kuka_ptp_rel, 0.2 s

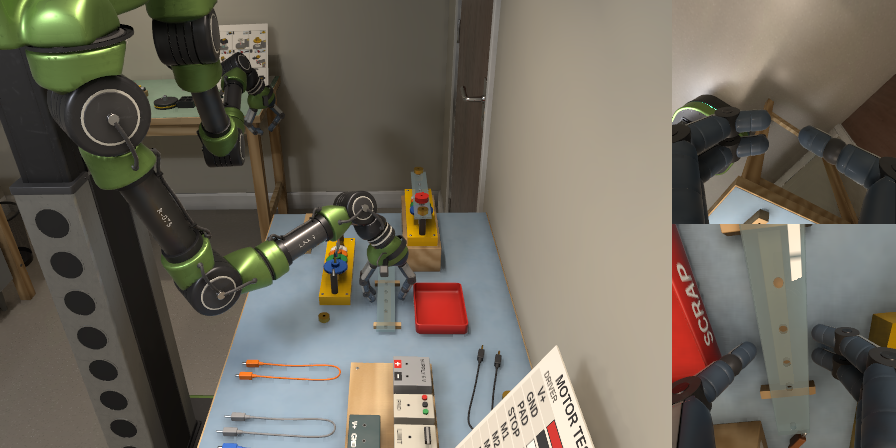R joints -40 11 90 -25 -71 -138, 492 69 21, -2 0 -100, -100 1 2, 48, tips 0 -33 146, 12 32 147, -12 32 147. L joints 95 22 94 35 -95 127, 100 759 142, 0 0 -100, 85 53 0, 22, tips 0 20 130, 12 -19 130, -12 -19 131. Torso joints 596. Base. Camera 499 -1005 851, -9 85 -51, 100 7 -5

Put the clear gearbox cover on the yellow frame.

R: PTP_REL {A1 -0.04, A2 0.08, A3 -0.23, A4 -0.04, A5 0.12, A6 0.10}
R: GRIP(48.7)
L: GRIP(22.2)
